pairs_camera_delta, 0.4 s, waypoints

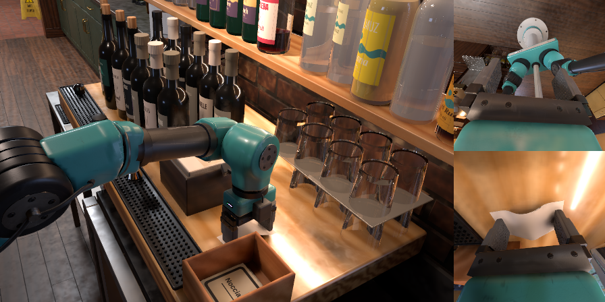R 44 163 813, -1 87 49, 80 -29 52, 83. L -530 -133 677, -4 85 52, 47 48 -74, 94. Camera 577, 4 -85 -52

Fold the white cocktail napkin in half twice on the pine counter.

R: position x=+0 y=-3 z=-2 rotation rx=+0.3 ry=+0.0 rz=+0.0 grip=-12 | L: position x=+0 y=+0 z=+0
